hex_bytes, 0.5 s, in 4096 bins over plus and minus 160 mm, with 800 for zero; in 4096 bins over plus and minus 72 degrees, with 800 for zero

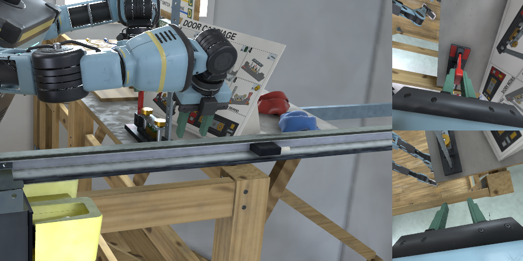R 26 447 1358, -15 93 34, 91 0 41, 45. L -108 436 1652, 11 96 -24, 91 0 41, 15. Base. Camera 555, 2 31 95, 100 -8 0

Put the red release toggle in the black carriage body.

80080080080080080097080A801826800800800FFF800800800
